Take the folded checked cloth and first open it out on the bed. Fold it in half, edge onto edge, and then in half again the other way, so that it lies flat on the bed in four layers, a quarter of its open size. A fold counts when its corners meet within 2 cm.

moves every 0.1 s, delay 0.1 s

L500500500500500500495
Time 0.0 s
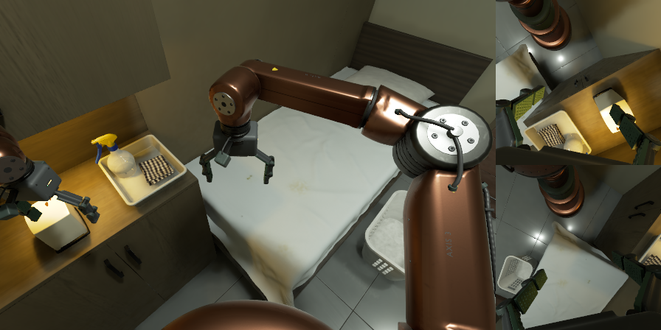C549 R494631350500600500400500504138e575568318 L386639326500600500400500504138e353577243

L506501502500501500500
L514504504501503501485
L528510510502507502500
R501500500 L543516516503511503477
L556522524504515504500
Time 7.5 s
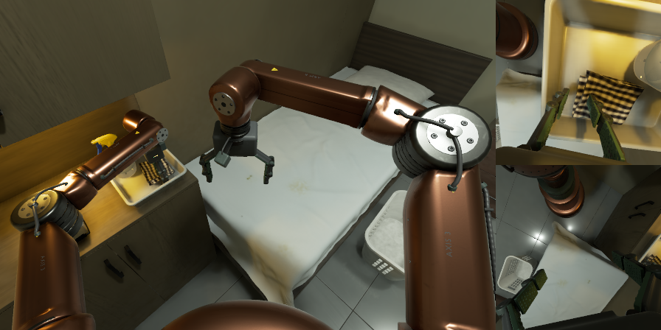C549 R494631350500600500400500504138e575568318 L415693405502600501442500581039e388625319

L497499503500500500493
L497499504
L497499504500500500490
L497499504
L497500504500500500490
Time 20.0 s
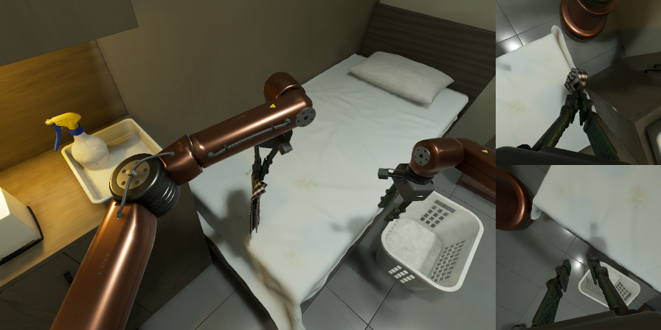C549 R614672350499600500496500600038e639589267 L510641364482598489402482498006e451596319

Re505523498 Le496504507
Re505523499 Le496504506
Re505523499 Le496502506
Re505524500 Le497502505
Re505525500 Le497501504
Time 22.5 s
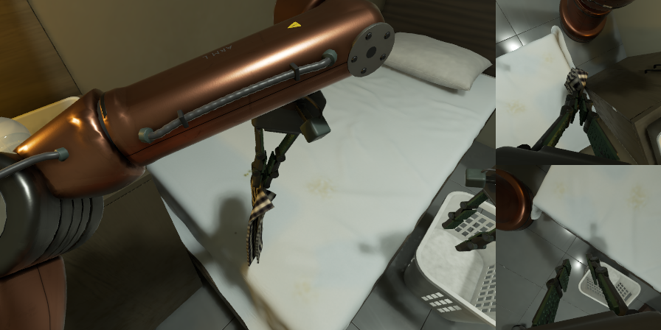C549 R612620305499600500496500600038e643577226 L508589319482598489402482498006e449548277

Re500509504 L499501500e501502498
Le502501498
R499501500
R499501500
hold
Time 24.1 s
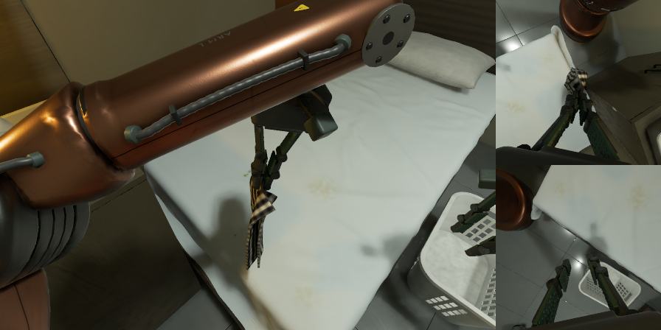C549 R612616301499600500496500600038e643576224 L507585316482598489402482498006e449544273

L503521498502498500500
L505540496503497500500
L507554495504496500500e483511509
L508566494505495500500e482513510
L509571494505495499500e486514511
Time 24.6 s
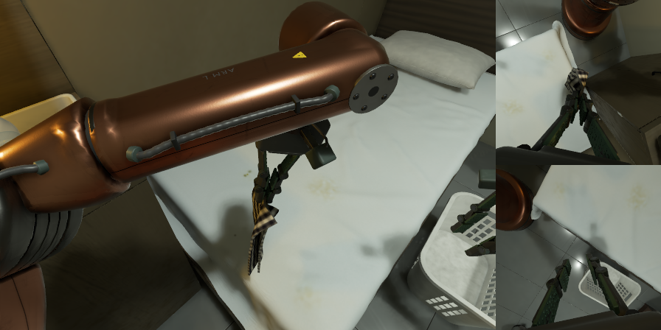C549 R612616301499600500496500600038e643576224 L509600314482598493402481494006e444547275

L512572493505495499500e490516511
R500499499 L516569494505496498500e498517512
L523562497504497497500
L530553500503498496500
L536546503502498496500
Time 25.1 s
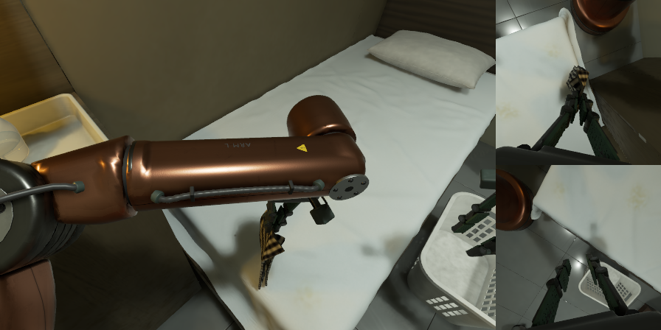C549 R612616301499600500496500600038e643576224 L517626313484599497402484488006e445554280

L539542505501499495500
L541540505501500495500e529522508
L542539506501500494500
L542539505502500494500
L543539506502500494500
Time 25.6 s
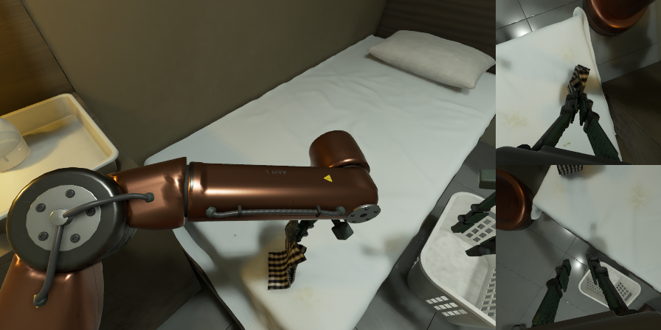C549 R612616301499600500496500600038e643576224 L533643315490599498401490487006e457564284

L542540506501500494500
L542539506501500495500
L542538505501500494500e533527501
L542538505502500494500
L543539506502500494500
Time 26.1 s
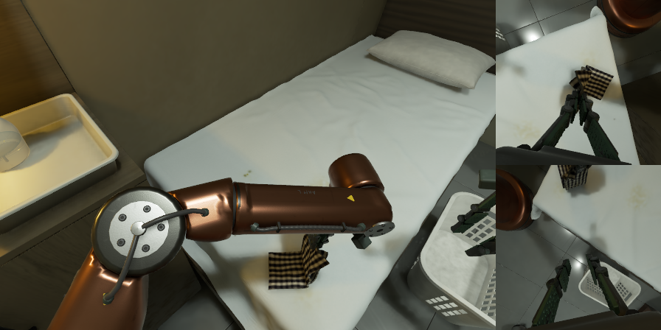C549 R612616301499600500496500600038e643576224 L549658317496600499401496487006e470575285

L543539506502500494500
L543539506501500495500
L543538505501500495500
L542539505501500495500
L541538506502500494500
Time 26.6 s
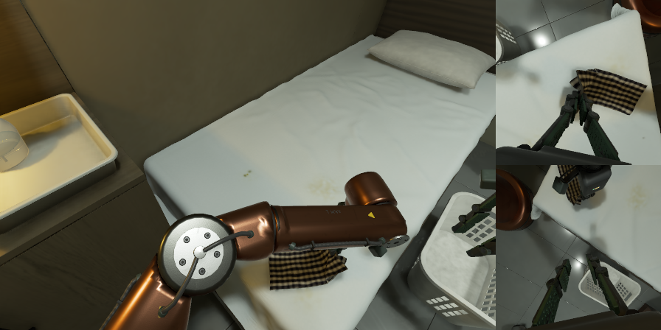C549 R612616301499600500496500600038e643576223 L566673319502600499401502487006e485590281

L539534506
L535528506502500496500
L531522505
L526516504
L517511502
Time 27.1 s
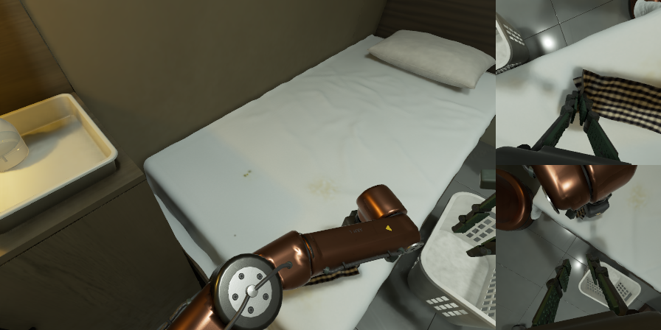C549 R612616301499600500496500600038e643576223 L580685321507600500401507487006e502605270

hold
hold
hold
hold
hold
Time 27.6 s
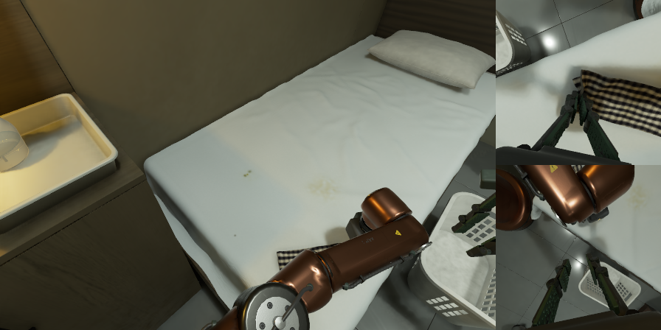C549 R612616301499600500496500600038e643576223 L582686321507600501401507487006e507609265

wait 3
L501498500
hold
hold
L500499500
hold
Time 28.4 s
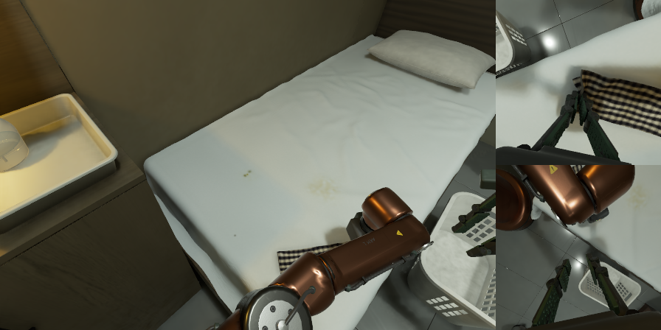C549 R612616301499600500496500600038e643576223 L582686321507600501401507487006e508610264

hold
R498501500 L500500500500500500510
R497503500 L500499500500500500517
R495506501 L500498500e498499500
R493508501 L500493500500500500525e493493506
R491511502500500501500 L498478499500502500500e482478518
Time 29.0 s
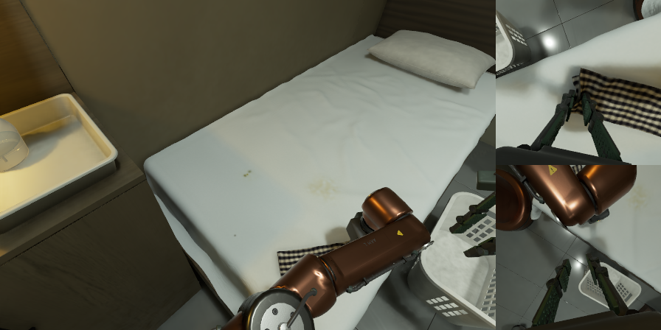C549 R611617301499600500496500600038e643576224 L582686321507600501401507487028e509609264

R489513502500499501500 L494463498500504500500e474465525
R487516502 L486460495500511500500
R485519502500498501500 L478468492501517501500
R484522503 L473479489501522501500
R484523504 L470486488500524502500
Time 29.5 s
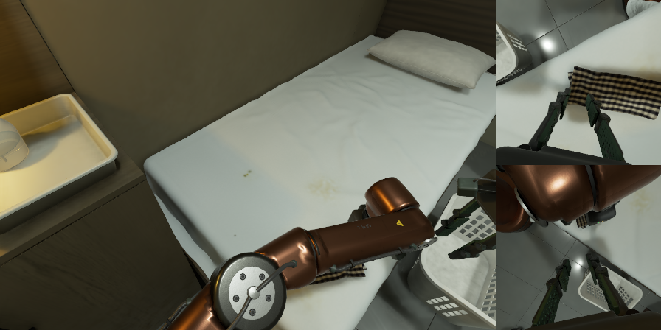C549 R606624302498600500495500600038e643577225 L577674319506600502400506502038e495596276

R483523504500499501500 L469489487500524502500
R483522504500499501500 L470490487500525502500
R483523503500498502500e498501505 L470491488500525502500e466483515
R483523503 L471491488500525502500e469483512
R483523503 L470491488500524502500
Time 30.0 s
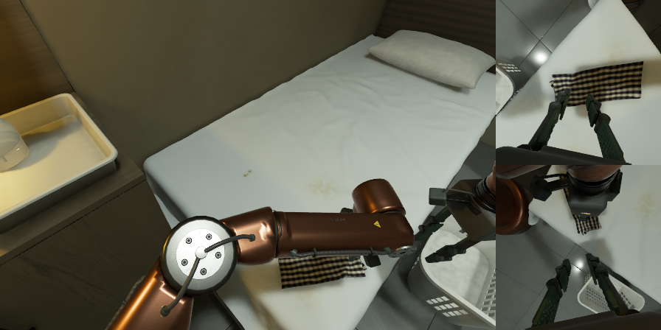C549 R600633304496600499493500600038e642578228 L566670315504600501406504535038e480588284

R483522503500499501500 L470491488500524502500
R484523504500498501500 L470492488500524502500
R484523504 L470491489500525502500
R483523504500498501500 L471491488500525502500
R483523504 L470491489499525502500
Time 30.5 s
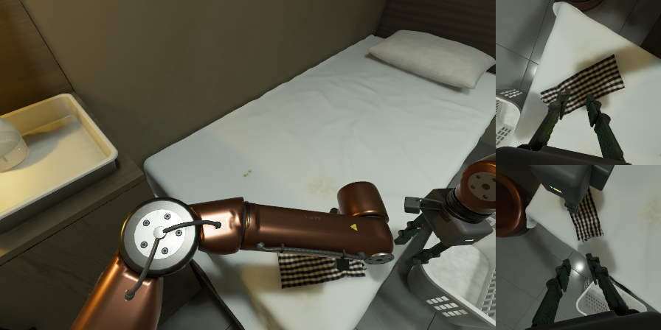C549 R594643306495600499491500600038e641579231 L554667311502600501423501564038e467583288

R483523504500499502500 L470492488499525503500e474489504
R484523504501499502500 L470491489499525503500
R483523503 L471491488499524502500
R484522503501498501500 L471491488499524502500
R485520503 L470492488499524502500
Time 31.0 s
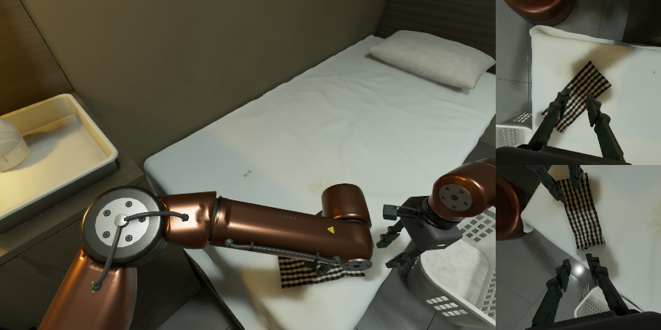C549 R587652308493600499489500599038e640582236 L543664306500600500449500586038e456580290

R487518503500498501500 L471491488499525502500
R488515502 L471491489499524502500
R490513502 L473492489499523502500
R493510501 L477493491499519502500
R495507501 L483494493499515501500e485493499
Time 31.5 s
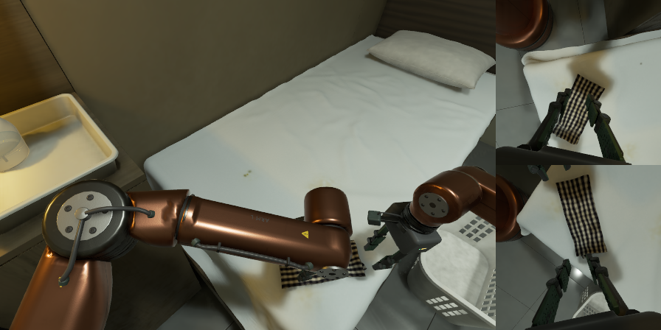C549 R583659309493600499487500599038e639584239 L532661302497600500478500598038e446578291

R497504500 L489496496e491495499
L494498498
hold
hold
hold
